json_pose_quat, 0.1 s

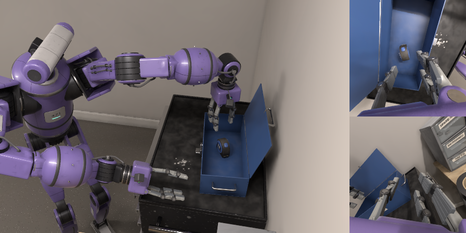R 688 215 1092, 58 77 -26, 34 -52 -78, 50. L 542 523 1130, 0 0 -100, -31 -95 0, 60. Camera 1258 -191 1955, -64 44 -63, 56 83 0
{"right": {"position": [0.688, 0.215, 1.092], "rotation": [0.490, -0.794, 0.006, -0.361], "gripper": 0.050}, "left": {"position": [0.542, 0.523, 1.130], "rotation": [0.002, -0.987, 0.158, 0.002], "gripper": 0.060}}

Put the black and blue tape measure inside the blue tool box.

{"right": {"position": [0.687, 0.215, 1.093], "rotation": [0.490, -0.793, 0.007, -0.362]}, "left": {"position": [0.519, 0.511, 1.171], "rotation": [0.001, -0.987, 0.158, 0.003]}}
